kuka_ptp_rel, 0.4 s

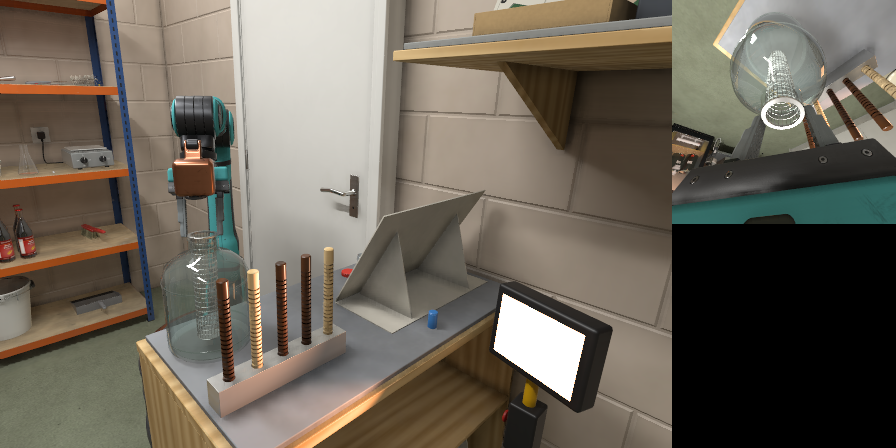R joints 29 -6 95 0 71 0, 593 -289 263, 30 -16 -94, 48 88 0, 56. Camera 1347 -599 517, -72 63 -29, 65 76 1

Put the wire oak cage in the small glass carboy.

PTP_REL {A1 0.05, A2 -0.08, A3 0.18, A4 0.07, A5 -0.25, A6 -0.09}
GRIP(72.7)
